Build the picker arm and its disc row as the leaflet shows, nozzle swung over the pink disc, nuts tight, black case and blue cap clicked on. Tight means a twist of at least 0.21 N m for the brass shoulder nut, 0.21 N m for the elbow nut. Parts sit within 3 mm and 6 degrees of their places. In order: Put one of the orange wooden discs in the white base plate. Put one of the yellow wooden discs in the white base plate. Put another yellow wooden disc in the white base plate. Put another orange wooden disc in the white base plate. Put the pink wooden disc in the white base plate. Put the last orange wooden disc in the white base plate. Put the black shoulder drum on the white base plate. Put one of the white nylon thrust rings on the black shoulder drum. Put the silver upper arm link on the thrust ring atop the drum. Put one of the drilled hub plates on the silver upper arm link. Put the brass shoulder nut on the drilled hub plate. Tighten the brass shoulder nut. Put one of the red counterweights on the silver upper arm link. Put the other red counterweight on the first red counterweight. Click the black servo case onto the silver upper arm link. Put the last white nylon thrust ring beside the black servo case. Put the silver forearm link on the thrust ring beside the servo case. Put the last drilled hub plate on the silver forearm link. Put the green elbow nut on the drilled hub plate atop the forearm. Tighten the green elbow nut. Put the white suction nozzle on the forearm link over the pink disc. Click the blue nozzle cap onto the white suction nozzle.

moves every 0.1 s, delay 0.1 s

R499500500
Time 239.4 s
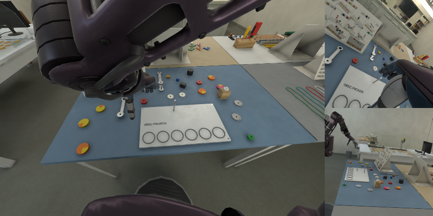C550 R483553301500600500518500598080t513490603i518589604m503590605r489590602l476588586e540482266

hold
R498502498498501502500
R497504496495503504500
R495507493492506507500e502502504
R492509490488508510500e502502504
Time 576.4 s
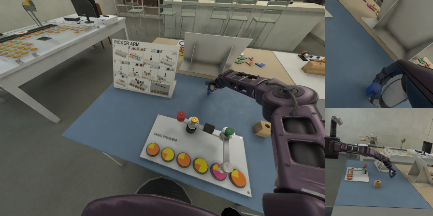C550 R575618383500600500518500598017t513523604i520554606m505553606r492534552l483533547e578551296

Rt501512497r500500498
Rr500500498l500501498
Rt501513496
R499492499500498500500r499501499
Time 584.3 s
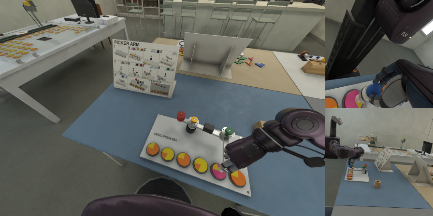C550 R555595271499600498408498460016t512523604i520553605m505552605r492536547l482535543e618548234

R499500501t502511497i499495499m500496498
R499500500t501504499i500498499m500498499
Rt500499500i500501500m500501500
Rt499497500i500503500m500503500
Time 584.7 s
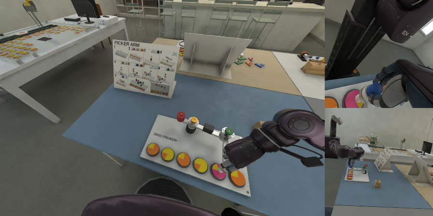C550 R555596271499600497408498460017t512523604i520554605m505552605r492536547l482535543e618548234

Rt500495500i500505500m500505500
Rt500494500i500507500m500510500r500500503l500500502
Rt500497500i500505500m500507500r500499503l500499503
Rr500498506l500498505
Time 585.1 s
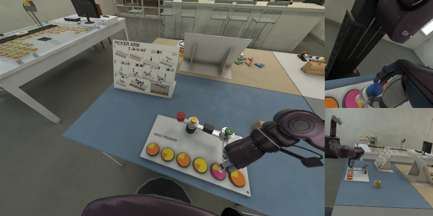C550 R555596271499600497408498460027t512518604i520559605m505558605r492536547l482535543e618548234

R499493500502502502500t501500500r500500504l500499503
R499480499506506504500r500500503l500500503
R500476499507507505500r500500502
R499485499
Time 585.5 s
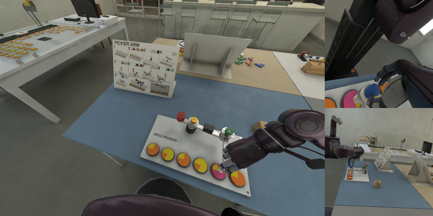C550 R555592271496600501407497463032t513517604i520561605m505562605r492535553l482533548e618548230

R499496500501501501500l500500501e501504495
Rr500500501e501505498
hold
Rl501499501
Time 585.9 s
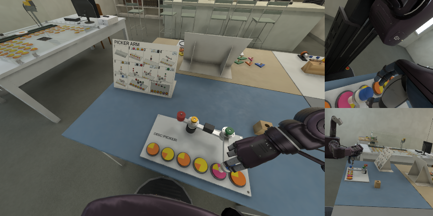C550 R555588271493600505406495466032t513517604i520561605m505562605r492534554l482533549e618548227

Re501500498
hold
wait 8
R499499501501501500500t500496500i500504500m500504500
R500484500504506503500t500484500i500516500m500516500
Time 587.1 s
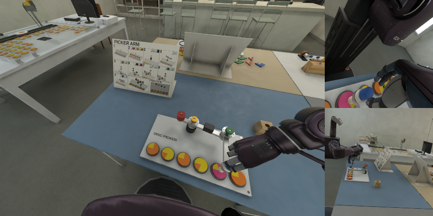C550 R555588271493600505406495466032t513516604i520561605m505562605r492534555l482532550e618548227

R502465500507513507500t500482500i500518500m500518500
R506454503506516506500i500514500
R510454508502515504500
R514465514498510501500e500492504
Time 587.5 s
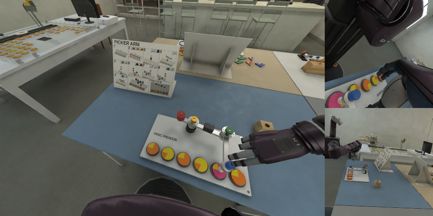C550 R557574272488598514402491482068t513499604i520580605m505580605r492534555l482532550e617549220

R517480516495505498500e501493513
R519489517493502497500
R520493517492501496500
R524496519490501494500
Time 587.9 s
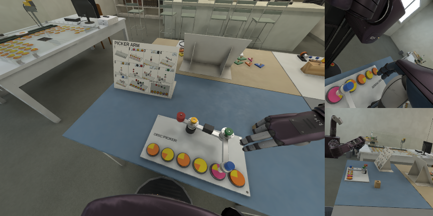C550 R564569278490599509401491491070t513498604i520581605m505581605r492534555l482532550e617548222

R526500520489501492500e496450516
R528507519490504493500e495465513
R530511517492508494500e496482505
R522506510e482456494
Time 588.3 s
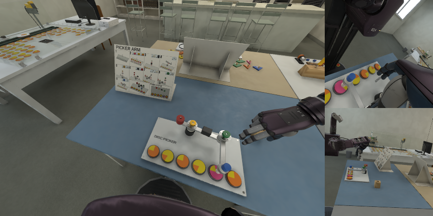C550 R571574285496600499400496494070t513498604i520581605m505581605r492534555l482532550e617540228

Re484465494
Re485468494
Re485470493
hold
